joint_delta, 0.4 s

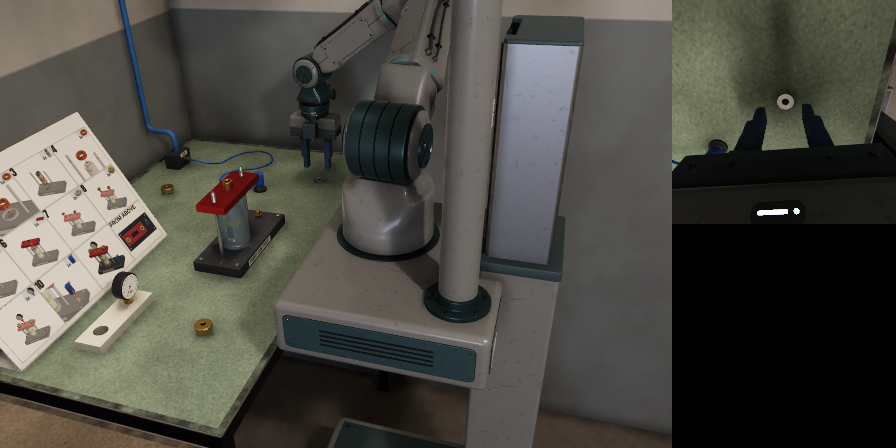R joints -85 -62 -124 103 -64 53 80, 345 -424 48, 1 1 -100, -100 -1 -1, 42. Torso joints 555. Base. Camera -162 836 671, 30 -81 -50, -95 -32 -5

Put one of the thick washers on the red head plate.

R495492490498489490506500 B500500500
